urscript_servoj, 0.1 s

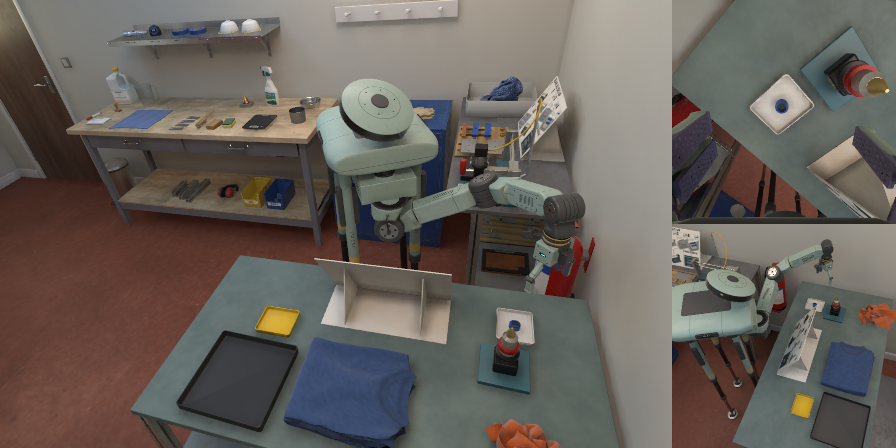R joints -70 117 78 64 70 111 157, 700 312 1102, 0 0 -100, 37 -93 0, 120. Torso joints 618. Base. Camera 1456 -296 1977, -80 6 -59, 15 98 -11
servoj([-1.2172, 2.0351, 1.3529, 1.1234, 1.2214, 1.9459, 2.7332])
rq_move(0)
set_torso([0.618])
set_base([0.000, 0.000, 0.0000])

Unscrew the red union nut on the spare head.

servoj([-1.2233, 2.0376, 1.3483, 1.1313, 1.2185, 1.9457, 2.7291])
set_base([0.031, 0.020, -0.0016])
